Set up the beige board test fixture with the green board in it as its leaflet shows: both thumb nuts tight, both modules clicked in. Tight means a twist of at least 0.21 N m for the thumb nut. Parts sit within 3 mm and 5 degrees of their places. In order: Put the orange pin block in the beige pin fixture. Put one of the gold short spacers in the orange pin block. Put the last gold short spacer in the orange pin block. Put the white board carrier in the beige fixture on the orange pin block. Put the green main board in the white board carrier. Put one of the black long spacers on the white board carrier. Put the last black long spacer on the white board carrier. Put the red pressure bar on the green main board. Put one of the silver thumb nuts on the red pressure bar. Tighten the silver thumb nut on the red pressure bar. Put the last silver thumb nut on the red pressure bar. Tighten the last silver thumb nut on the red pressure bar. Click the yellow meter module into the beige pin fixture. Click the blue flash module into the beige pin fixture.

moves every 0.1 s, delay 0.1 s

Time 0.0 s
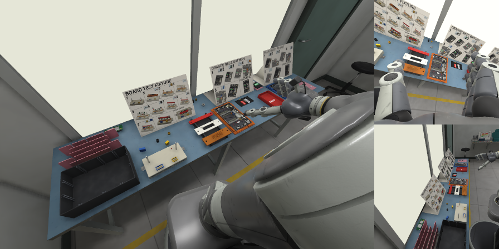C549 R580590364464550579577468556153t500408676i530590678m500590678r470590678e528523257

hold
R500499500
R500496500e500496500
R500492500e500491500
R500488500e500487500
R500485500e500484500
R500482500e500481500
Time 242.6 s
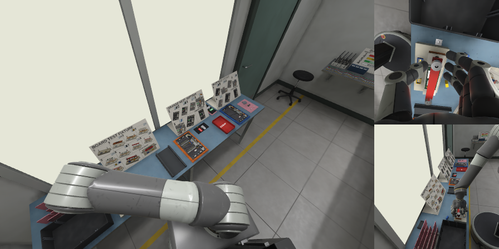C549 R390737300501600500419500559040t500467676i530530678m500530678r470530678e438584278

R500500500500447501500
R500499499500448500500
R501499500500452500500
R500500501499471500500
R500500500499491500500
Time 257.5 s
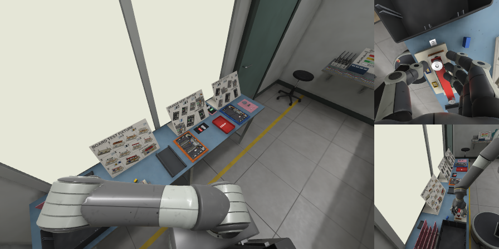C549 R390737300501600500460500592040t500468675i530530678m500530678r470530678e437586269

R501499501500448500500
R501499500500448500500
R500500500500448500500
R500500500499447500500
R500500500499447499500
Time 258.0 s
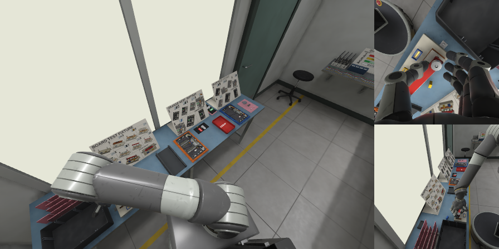C549 R390737300500600500401500513040t500468675i530530678m500530678r470530678e439583282

R500500501500450500500
R501500500500469500500
R501499500500489500500
hold
R500500500t500502501i500496500m500496500r500497501
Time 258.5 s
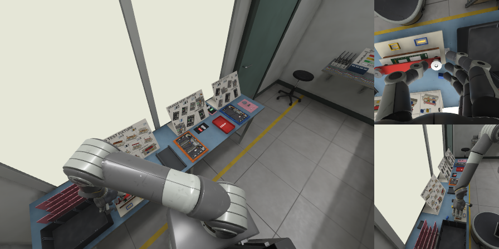C549 R390736300500600500411500454040t500468675i530530678m500530678r470530678e440583291

Rt500511501i500487500m500488500r500489501
Rt500511500i500487500m500488500r500488500
Rt500513500i500488500m500488500r500488500
Rt500501499m500500499r500494499
Rt500503498i500499499m500497498r500499499
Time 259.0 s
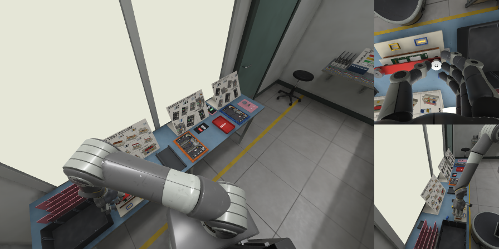C549 R390736300500600500411500455023t500476677i530516679m500522680r470517679e440583291

Rt500508496i500499498m500494497r500499498
Rt500513496i500497498m500491498r500497499
Rt500514495i500496498m500491497r500496498
Rt500513496m500490497r500497499
R499500499500503500500
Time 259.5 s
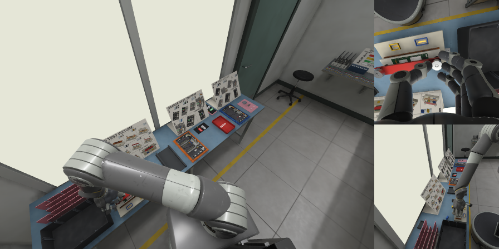C549 R390736300500600500411500455022t500478676i530512676m500522679r470513676e440583291

R499500499500520500500m500489497
R499500499500539500500
R499500499500548500500t500511496
R499500499500550500500e496502477
R499500499500550500500
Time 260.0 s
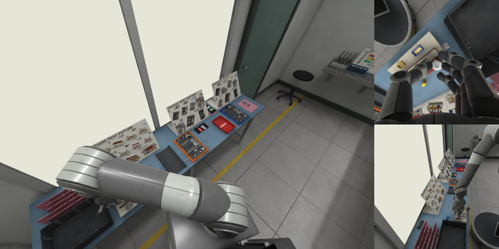C549 R390737300501600500401501512021t500478676i530511676m500522679r470512676e439583286

R499500499500550500500
R499500500501550500500
R499500500501550500500
R499500500500550500500
R500500500500549500500
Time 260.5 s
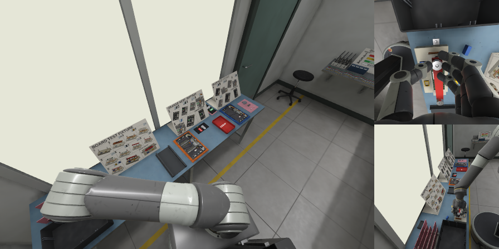C549 R390736300501600500454500589021t500478675i530511676m500523679r470512676e438585273

R500500500500549500500
R500500500501549500500
R500500500501549500500e499511473
R500500500500549500500i500499500m500487496r500499500
R501500500500549500500
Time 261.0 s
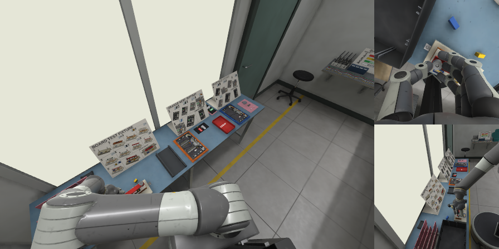C549 R390736300501600500547500588021t500479675i530511676m500523679r470512676e437590261

R501500500500549500500
R501500500501549500500
R501500499501549500500
R501500499500549500500
R501500499500550500500e501517480
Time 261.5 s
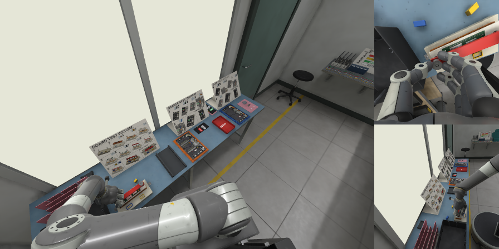C549 R390736300500600500599500512021t500479675i530510676m500523679r470511676e437597249

R501500499500549500500
R501500499500549500500
R501500499500549500500
R501500498500547500500e503517484
R501500498500530500500
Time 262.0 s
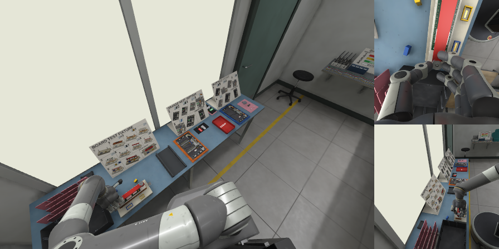C549 R390737300500600500567500426021t500479675i530510676m500523679r470511676e438605240

R501500498500510499500
hold
hold
R500500500500500500500
hold
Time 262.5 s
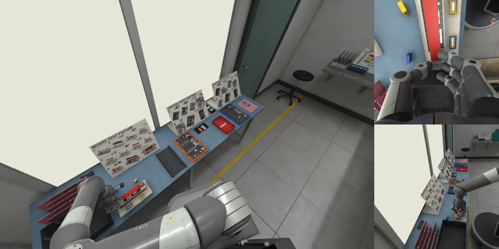C549 R390737300501600500552500414021t500479675i530510676m500522679r470511676e439609237

hold
hold
R500500500500500500500
hold
Rt500510497m500486495
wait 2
R500500499500501500500t500505499m500493498
R501500498499502500500t500500499m500499500
R501500498499496500500t500499500i500502500m500501500r500502500
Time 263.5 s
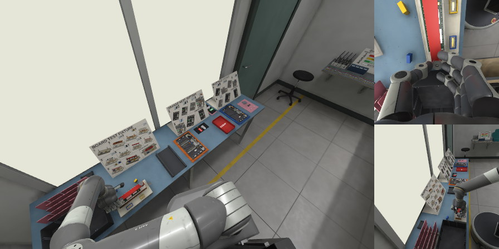C549 R390737300500600501551500414021t500479676i530510676m500523679r470511676e439609237

R500501498500487500500t500498499i500503500m500503500r500503500
R500501499500471500500t500497499i500505500m500504499r500505500
R501500499499456500500t500492500i500513501m500507500r500512501
R500499500499450500500t500490500i500515502m500506499r500514502
R501499501500448500500i500512502r500512502e498485515
